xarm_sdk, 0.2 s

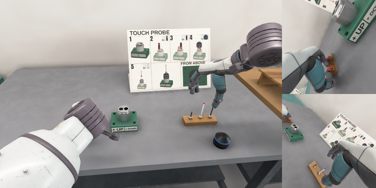R 641 -222 975, 0 0 -100, 100 5 0, 77, tips 22 9 153, 34 107 155, 9 107 154. L 802 244 867, 31 48 -82, -92 37 -14, 12, tips 24 -35 133, 26 -81 135, 9 -54 92. Camera 298 224 1343, 72 -38 -58, -46 -89 1
right.set_servo_cartesian([640.9, -222.0, 974.5, 179.8, 0.1, 92.7])
right.set_gripper_position(552)
right.move_thumb(21.5, 9.3, 153.3)
right.move_index(33.8, 106.9, 154.6)
right.move_middle(9.1, 107.1, 154.3)
left.set_servo_cartesian([801.9, 243.9, 867.2, -170.3, 33.7, -106.2])
left.set_gripper_position(87)
left.move_thumb(24.2, -35.1, 133.4)
left.move_index(26.1, -81.2, 135.5)
left.move_middle(8.8, -54.0, 92.4)

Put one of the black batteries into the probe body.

right.move_thumb(21.7, 9.2, 153.3)
right.move_index(33.8, 107.2, 154.6)
right.move_middle(9.1, 107.3, 154.4)
left.set_servo_cartesian([801.9, 243.9, 863.6, -170.2, 33.7, -106.2])
left.move_thumb(24.3, -35.2, 133.5)
left.move_index(26.2, -81.6, 135.5)
left.move_middle(8.8, -54.1, 92.5)
